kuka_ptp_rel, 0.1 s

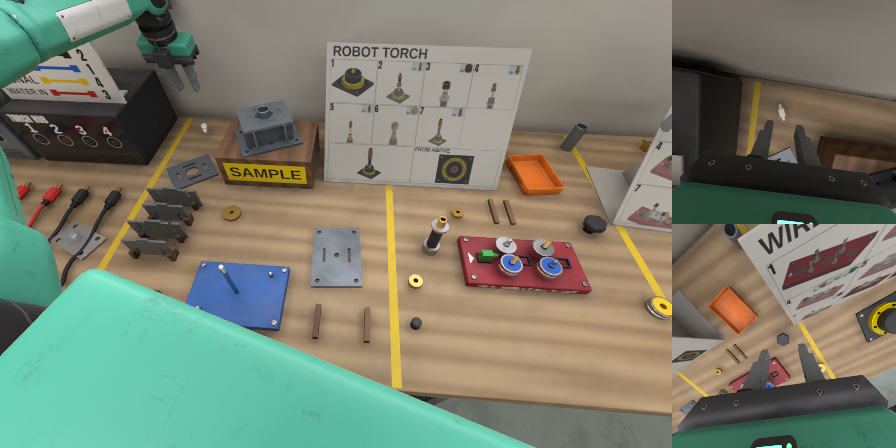R joints 99 37 -90 56 -87 99 -155, 753 -373 233, 0 0 -100, -10 -99 0, 42. L joints 103 61 -110 60 97 -76 14, 682 639 145, 17 6 -98, 27 -96 -1, 31. Torso joints 572. Base. Head 21 53. Camera 125 28 554, 56 21 -80, 36 -93 0

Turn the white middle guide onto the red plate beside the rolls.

L: PTP_REL {A1 -2.03, A2 -0.39, A3 -0.46, A4 0.17, A5 -1.71, A6 2.21, A7 7.17}
